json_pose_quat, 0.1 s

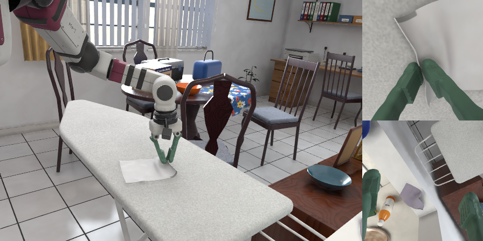R 477 91 1372, 0 0 -100, 0 100 0, 100. L 307 466 909, 8 3 -100, -88 -46 -9, 2. Camera 417 -315 1310, -9 94 -33, 99 12 8
{"right": {"position": [0.477, 0.091, 1.372], "rotation": [0.000, 0.000, 1.000, 0.000], "gripper": 0.100}, "left": {"position": [0.307, 0.466, 0.909], "rotation": [0.034, -0.854, 0.519, -0.027], "gripper": 0.002}}

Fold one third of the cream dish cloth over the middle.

{"left": {"position": [0.295, 0.461, 0.914], "rotation": [0.063, -0.853, 0.516, -0.056], "gripper": 0.005}}
